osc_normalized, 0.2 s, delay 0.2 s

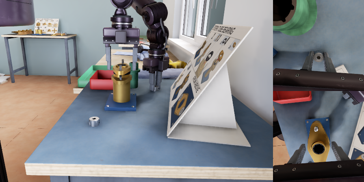R 438 1 129, 0 0 -100, 100 -3 0, 71. L 567 148 15, 0 0 -100, 72 70 0, 26. Base. Camera 474 -697 273, 2 95 -31, 100 -1 2

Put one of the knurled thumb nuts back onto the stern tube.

[0.002, -0.006, 0.082, -0.001, 0.002, 0.014, -0.28, -0.004, -0.003, 0.093, 0.000, 0.000, 0.000, 1.00, 0.000, 0.000, 0.000]
